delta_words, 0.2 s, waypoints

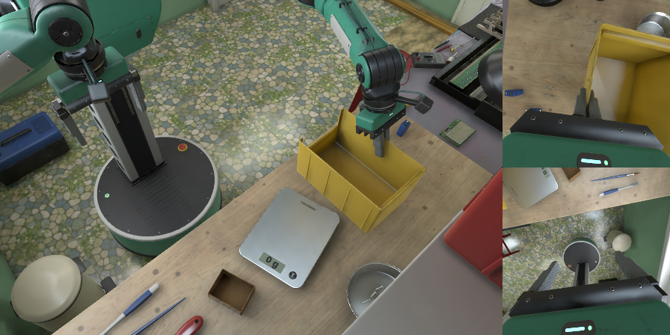R -255 507 451, 0 100 0, -76 0 -65, 110. L 290 710 532, 21 94 -27, -76 -2 -65, 3. Camera 869, -1 82 57, 100 1 0

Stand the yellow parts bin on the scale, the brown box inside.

R right 0 tipaway 0 L left 28 up 3 near 14 tipnear 1 ccw 3 close 3
